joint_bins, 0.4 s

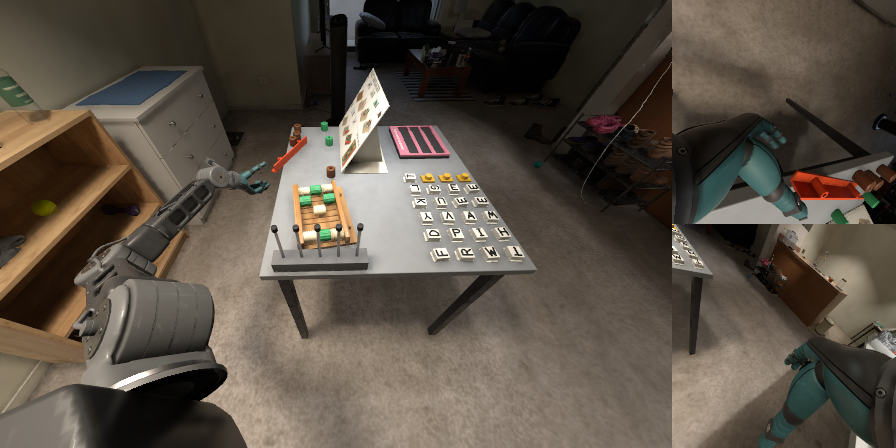R joints 22 114 -15 133 88 -52 43, 433 -365 162, 0 0 -100, 100 0 0, 96, tips 15 -12 123, 21 106 124, 4 106 125, -13 107 122. L joints 130 135 -116 83 83 -43 141, 276 868 6, 93 36 -4, 9 -14 99, 89, tips 15 5 125, 24 -98 125, 6 -99 126, -10 -40 66. Torso joints 225. Base. Head 63 49. Camera 195 70 557, 30 59 -75, 89 -45 0

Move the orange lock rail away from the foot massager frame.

128 128 128 128 128 128 128 255 128 128 128 128 128 128 128 128 128 128 128 128 136 130 128 122 146 121 132 248 128 128 128 128 127 128 128 126 128 128 128 128 128 128 128 128 128 128
